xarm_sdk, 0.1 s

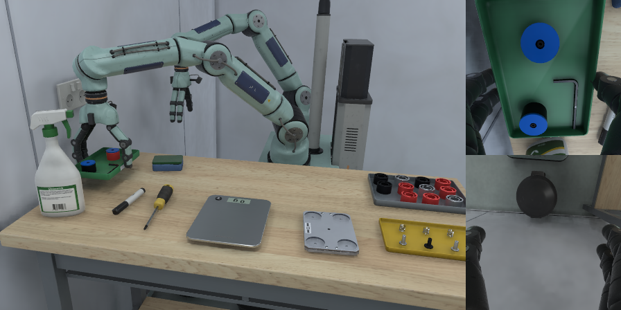R 527 71 70, 0 0 -100, 0 100 0, 152, tips 0 -92 177, 15 90 178, -15 90 178. L 578 644 67, 0 0 -100, -100 0 0, 124, tips 0 76 176, 15 -70 178, -15 -70 178. Camera -28 1621 496, 20 -91 -36, -98 -21 0
right.set_servo_cartesian([527.1, 70.6, 69.9, -180.0, 0.0, 180.0])
right.set_gripper_position(850)
right.move_thumb(0.0, -91.8, 176.7)
right.move_index(15.2, 90.1, 178.2)
right.move_middle(-15.2, 90.1, 178.2)
left.set_servo_cartesian([577.6, 644.0, 66.9, -179.9, -0.2, -89.9])
left.set_gripper_position(692)
left.move_thumb(0.0, 76.1, 176.5)
left.move_index(15.2, -70.3, 178.0)
left.move_middle(-15.2, -70.4, 178.0)

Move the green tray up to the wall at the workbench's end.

right.set_servo_cartesian([526.9, 70.3, 70.2, -180.0, 0.0, 180.0])
left.set_servo_cartesian([577.9, 643.1, 66.7, -180.0, -0.2, -89.7])
left.set_gripper_position(609)
left.move_thumb(0.0, 52.6, 178.1)
left.move_index(15.2, -51.7, 179.0)
left.move_middle(-15.2, -51.7, 178.9)
